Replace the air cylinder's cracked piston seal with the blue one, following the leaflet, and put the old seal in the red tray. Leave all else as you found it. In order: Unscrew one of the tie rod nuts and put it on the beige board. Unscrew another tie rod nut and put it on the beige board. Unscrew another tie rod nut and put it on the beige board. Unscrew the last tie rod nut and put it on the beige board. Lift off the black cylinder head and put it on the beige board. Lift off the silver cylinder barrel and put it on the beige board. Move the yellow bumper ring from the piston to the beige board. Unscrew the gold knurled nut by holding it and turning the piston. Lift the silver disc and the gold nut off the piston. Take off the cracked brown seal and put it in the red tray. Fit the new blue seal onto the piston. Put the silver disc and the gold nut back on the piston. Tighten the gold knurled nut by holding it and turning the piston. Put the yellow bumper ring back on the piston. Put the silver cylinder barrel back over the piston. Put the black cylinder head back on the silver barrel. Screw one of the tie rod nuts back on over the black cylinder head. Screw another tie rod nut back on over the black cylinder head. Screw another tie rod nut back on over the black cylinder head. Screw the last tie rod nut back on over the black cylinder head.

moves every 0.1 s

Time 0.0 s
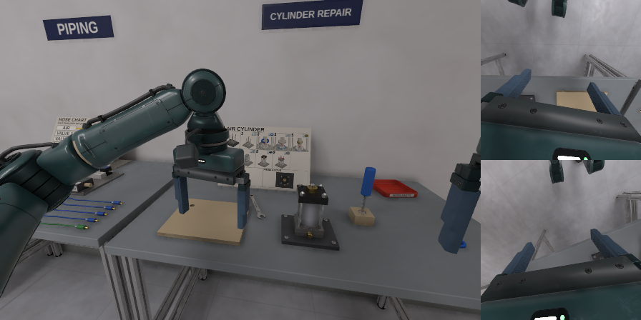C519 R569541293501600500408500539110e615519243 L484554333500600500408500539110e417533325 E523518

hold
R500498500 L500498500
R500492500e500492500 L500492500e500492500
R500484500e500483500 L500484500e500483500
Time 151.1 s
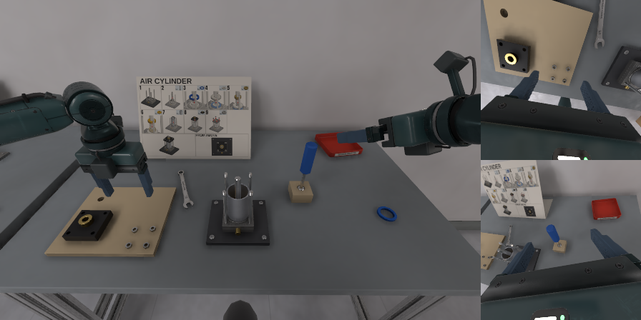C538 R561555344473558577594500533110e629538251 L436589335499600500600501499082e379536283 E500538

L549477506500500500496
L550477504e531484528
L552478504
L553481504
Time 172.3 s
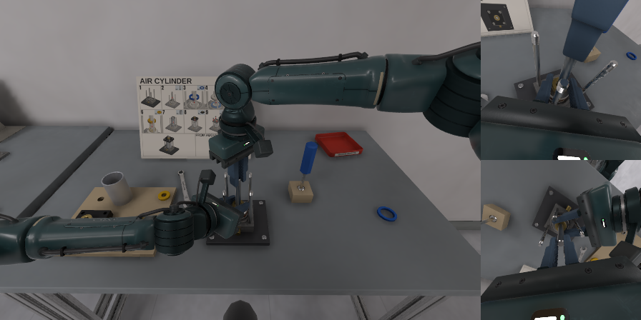C538 R496584339500600501420500441013e564520308 L497604340550550570581500442030e395571291 E500538

R500499500499563500500 L500500499500500500500
R500499500500563500500e495488497
R500499500500563500500
R500499500500562500500e494488497
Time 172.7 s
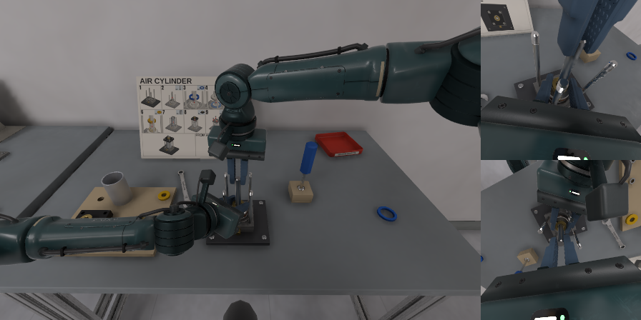C538 R496584339500600501403500525013e563516307 L497604340550550571581500442030e395571291 E500538

R500499500500563500500
R501499500500562500500e495487496
R501499500500553500500
R501499499500541499500 L500499499
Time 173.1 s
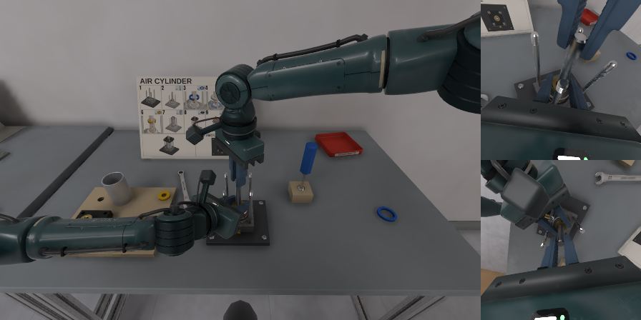C538 R496584339500600500451500587013e561512305 L497605340550550571581500442030e396571291 E500538

R500499499500525499500
R500499500500512499514
R500499500500504500508
hold
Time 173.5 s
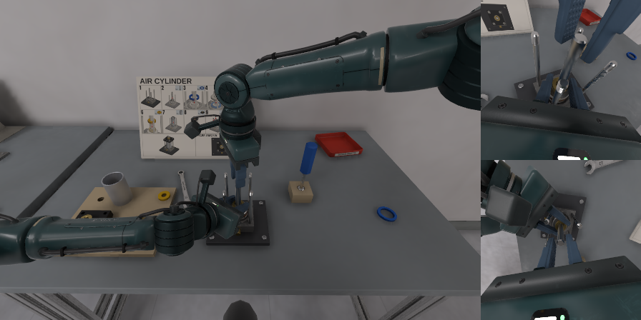C538 R496584339500600500466500594021e561510305 L497605340550550571581500442030e395571291 E500538

hold
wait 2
R500501500500475500500e501503501
R500500500500450500500
R500500500500439500500 L500499500
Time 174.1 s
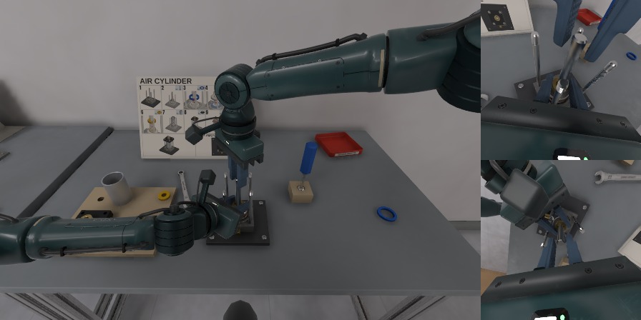C538 R496584339500600500436500577021e561512305 L497604340550550571581500442030e395571291 E500538

R500500500500439500500e504512504
R500500500500437500500
R501500500500437499500e503509503
R500500500500437500500
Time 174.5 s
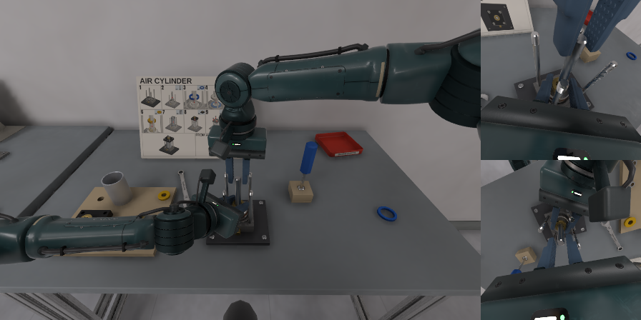C538 R496584339500600501400500499021e563517307 L497604340550550570581500442030e395571291 E500538

R499500499500438500500e502508502
R500500499500438500500
R500500500500437500500
R500500501500438500500e501508502
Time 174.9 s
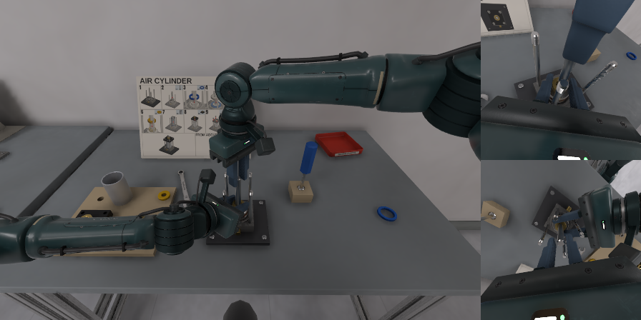C538 R496583339499600500439500421021e564521308 L497604340550550570581500442030e395571291 E500538

R500501501500438500500
R499500500501437500500e500506502
R500501499500438500500
R500500499500437500500e501505501
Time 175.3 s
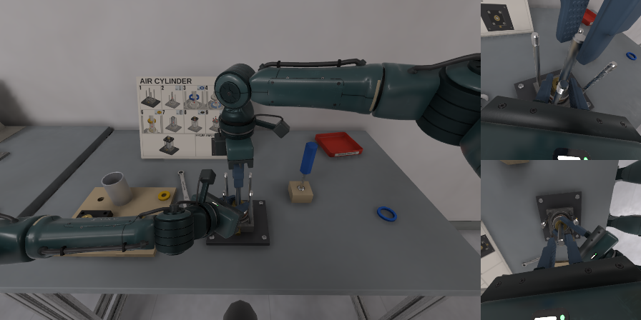C538 R495584338499600500523500403021e565524309 L497604340550550570581500442030e395571291 E500538

R500501499500438500500
R500500500501437500500
R500500500500437500500e500505501
R500500500500437500500
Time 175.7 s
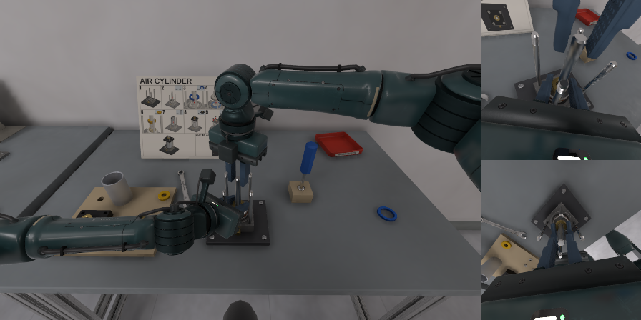C538 R496584338499600499590500457021e565527309 L497604340550550570581500442030e395571291 E500538

R500500500500437500500
R501500500500437500500e501506501
R501500500500439500500
R500500499500448500500e501502500
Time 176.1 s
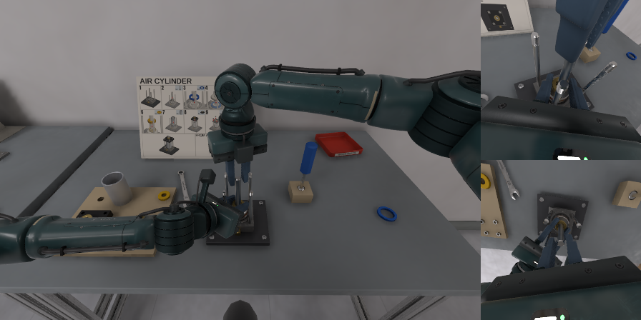C538 R496584338500600499590500543021e565529310 L497604340550550570581500442030e395571291 E500538

R500501500500459500500
R500499501500475500500
R500499500500488500479
hold
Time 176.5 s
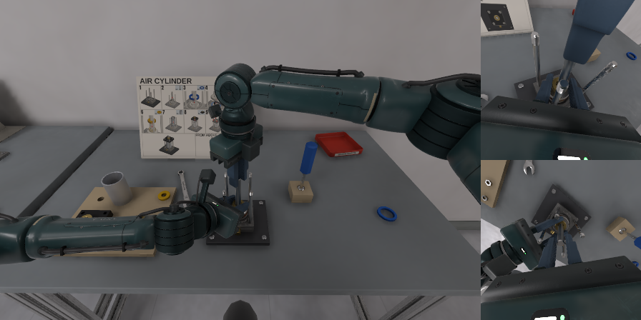C538 R496584338501600499565500576015e565530310 L497604340550550570581500442030e395571291 E500538

hold
hold
R500500500500504500500
R500500500500525500500
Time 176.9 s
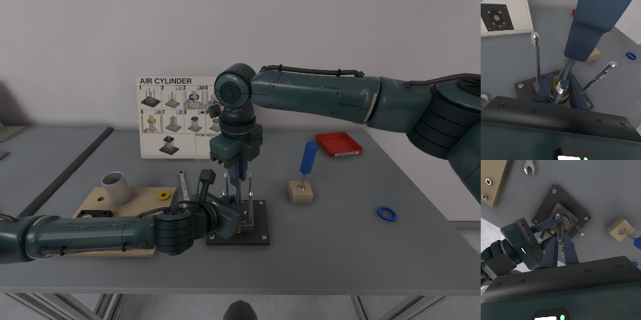C538 R496584338501600499566500575013e565530310 L497604340550550570581500442030e395571291 E500538

R500500500500548500500e500494499
R500500500500560500500
R500500499500562500500 L500499499
R500500499500562500500e500494499 L500500499
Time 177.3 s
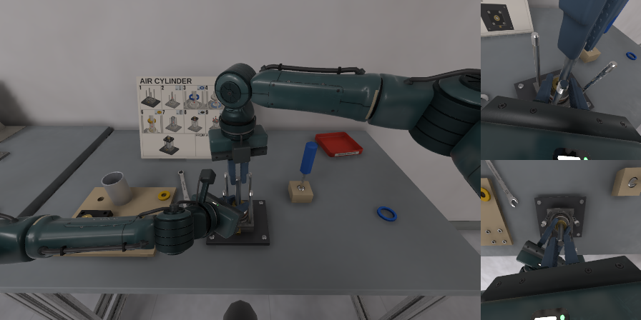C538 R496584338500600499600500508013e565529309 L497604340550550570581500442030e395571291 E500538

R500500499500563500500
R500500500500563500500
R500500500500563500500e499493499
R500500500500563500500
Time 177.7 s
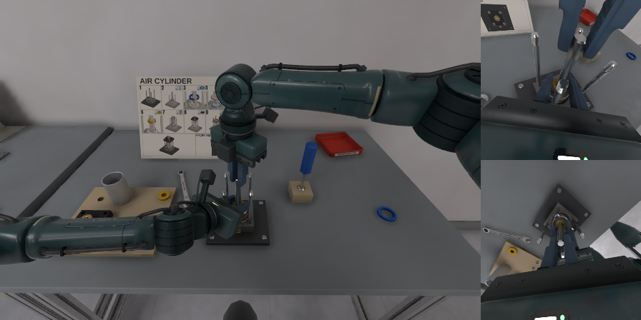C538 R496584338499600500569501427013e565526309 L497604340550550571581500442030e395571291 E500538

R500500500500563500500
R500500500500563499500e497491498 L500499499
R500500501499563500500
R500500501499563500500
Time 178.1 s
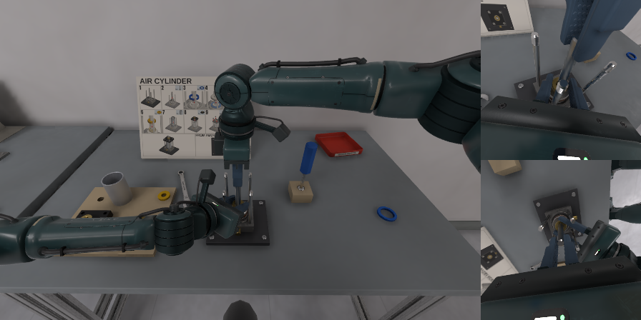C538 R496584339499600500486500401013e565523308 L497604340550550571581500442030e395571291 E500538

R500500500500563500500e497491498
R500500500500563500500
R499500499500563500500
R500500500500563500500e497490498
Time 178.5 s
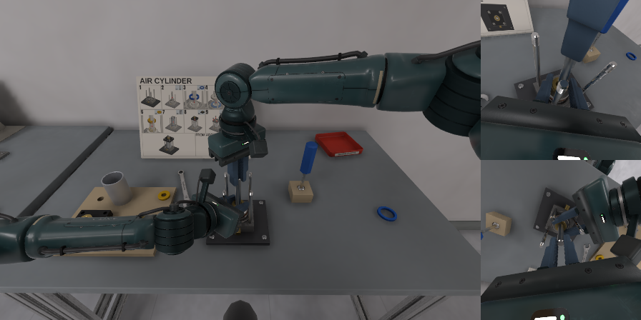C538 R496584339500600501414500449013e564520308 L497604340550550570581500442030e395571291 E500538

R500500500500563500500 L501499498
R500500500500563500500e496489497
R500500500500562500500
R500500500500563500500e495488496
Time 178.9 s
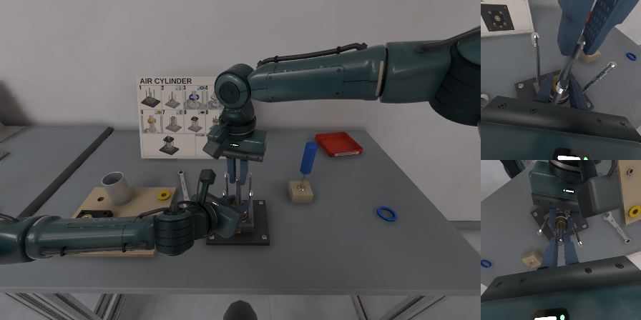C538 R496584339500600500407500536013e563515306 L497604340550550571582500442030e396571291 E500538

R500500500500562500500
R500500500500553500500
R500499500500541500500 L501500499
R500499500500525500500e496493498
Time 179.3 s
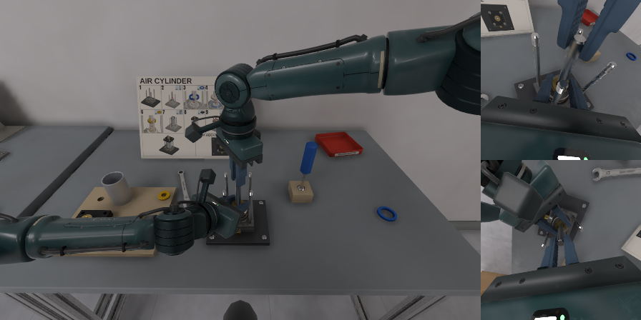C538 R496584339500600500456500590013e561512305 L497604340550550571581500442030e396571291 E500538

R500499500500512500515
R500499500500504500508
hold
hold
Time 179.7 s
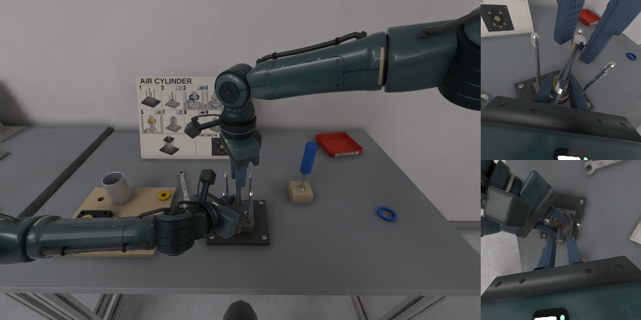C538 R496584339500600500466500594021e561511305 L497604340550550571581500442030e396571291 E500538

R500500500
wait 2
R500500500500475500500
R501500500500450500500
R501500500500439500500e505511504
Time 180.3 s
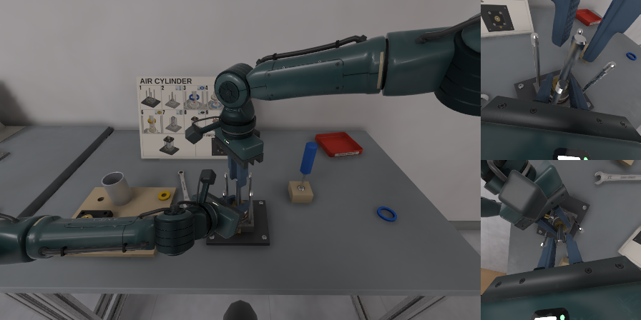C538 R496584339500600500437500577021e562513306 L497604340550550571581500442030e396571291 E500538

R500501500500438500500
R500500499500437500500e503509503
R501500499500437500500
R501500499500438500500
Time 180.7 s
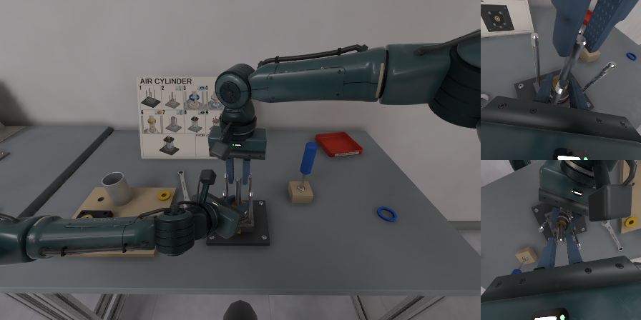C538 R496584339500600500400500499021e563517307 L497604340550550571581500442030e396571291 E500538

R500501500500437500500e502509502
R500500500500437500500
R500500500500438500500
R500500500500437500500e501508502
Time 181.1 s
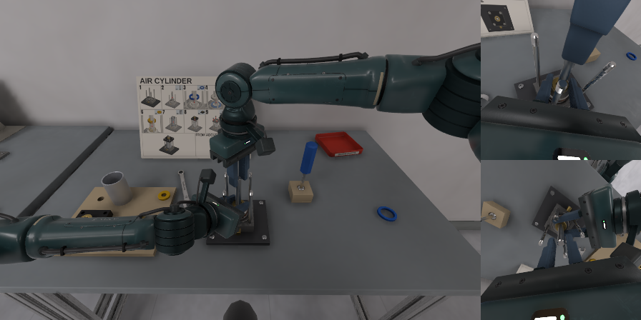C538 R496584339500600500438500421021e565521308 L497604340550550571581500442030e396571291 E500538

R500500500500437500500
R499499500500437500500e501505501
R500500500500438500500
R499500500501437500500
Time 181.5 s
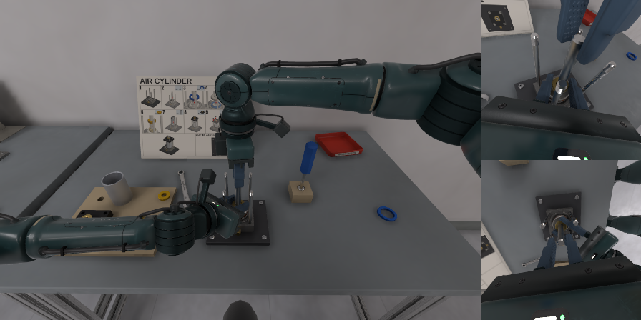C538 R496584339499600500523500403021e565524309 L497604340550550571581500442030e396571291 E500538

R500501500500437500500e501506501
R500500500500438500500
R500499500500438500500
R500500500500438500500e500505501
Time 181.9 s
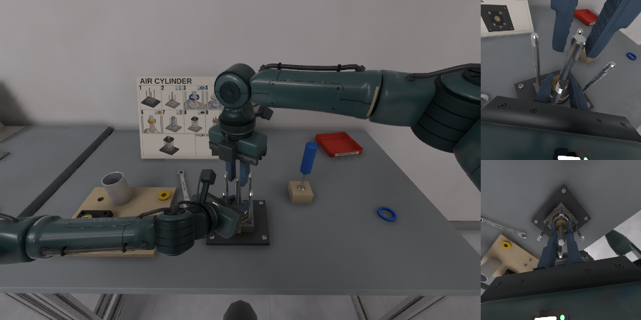C538 R496584338500600499590500457021e565527309 L497604340550550571581500442030e396571291 E500538

R501500500500437500500
R500500500500437500500
R500500500500439500500e501503500
R500500500500448500500
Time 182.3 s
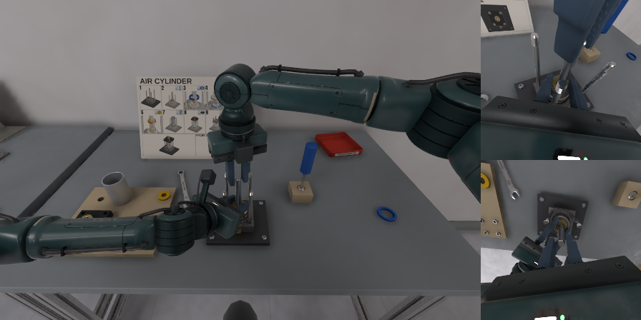C538 R496584338500600499590500544021e565529310 L497604340550550571581500442030e396571291 E500538

R500499500500460500500
R501500499500475500500
R501500500500488501479
hold
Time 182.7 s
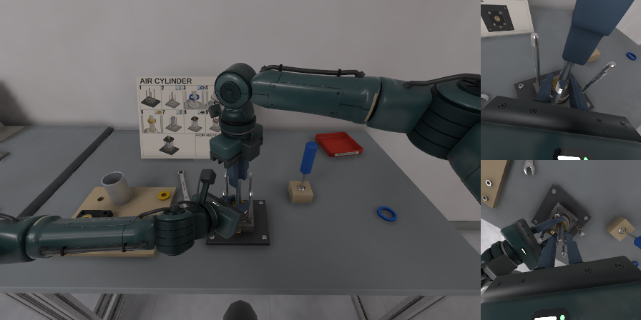C538 R496584338500600499565500576020e566530310 L497604340550550571581500442030e396571291 E500538

hold
hold
R500500500500504500500
R500500500500525500500
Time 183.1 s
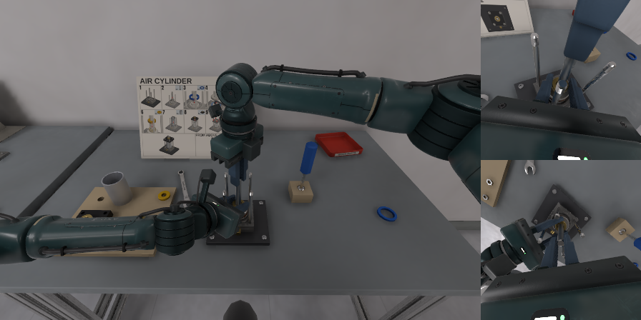C538 R496584338500600499566501575013e566530310 L497604340550550571581500442030e396571291 E500538

R500500500500548500500e500494499 L500500498
R500501500500561500500
R500501500500563499500
R500501499500563499500e499494499
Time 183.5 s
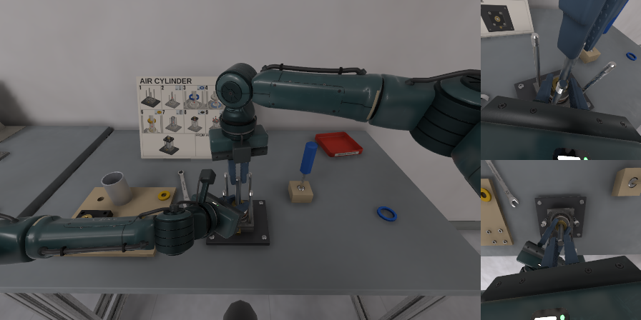C538 R496584338499600499600501508013e565529309 L497604340550550571581500442030e395571291 E500538

R500501499500563500500
R500501499500563500500e499493499
R500501500499563500500 L500500499
R500501500499563500500e498493499
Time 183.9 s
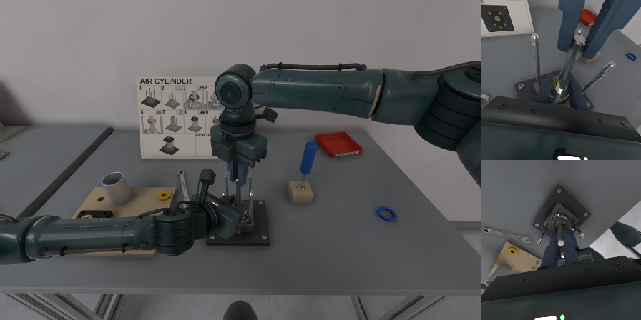C538 R496584338499600500569501427013e565526309 L497604340550550571581500442030e395571291 E500538

R500501500500563500500
R500501500500563500500
R500500500500563500500e499492498
R500500500500563500500
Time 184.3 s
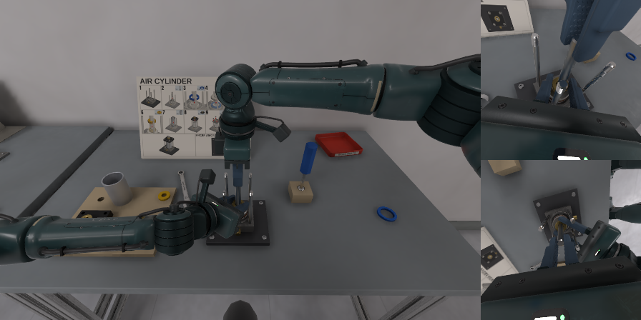C538 R496584339499600501486500401013e565523308 L497604340550550571581500442030e395571291 E500538

R500500500500563500500
R500500500500563500500e497491498 L500500499
R500500500500563500500
R500501500500562500500e496490498 L500499499
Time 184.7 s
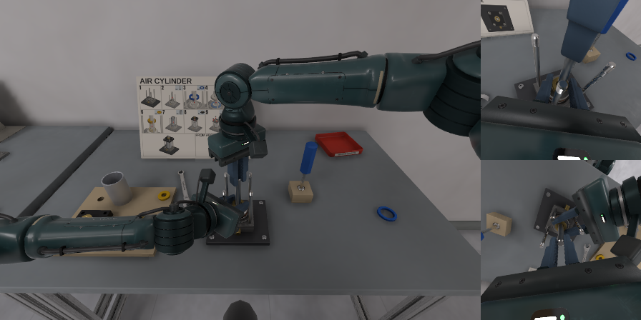C538 R496584339500600501413500450013e564520308 L497604340550550571581500442030e395571291 E500538

R500501500500562500500 L501499500
R500501500500563500500e496490497
R500501500500563500500
R500501500500563500500e495489497
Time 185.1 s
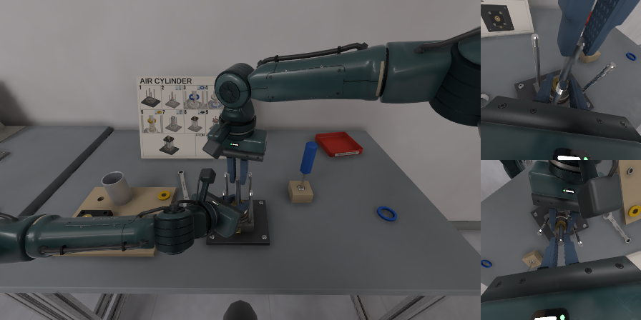C538 R496584339501600501407500536013e563516307 L497604341550550571581500442030e396571291 E500538

R500501500500561500500 L500500499
R500501500500552500500
R500501500500541500500e495492497
R500501500500525500500
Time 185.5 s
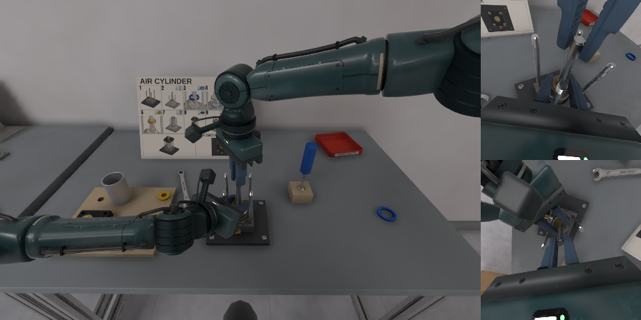C538 R496584339501600500456500590013e561512305 L497604340550550571581500442030e395571291 E500538

R500500500500512500515
R500500500500504500508
hold
hold
R500500500500500500500
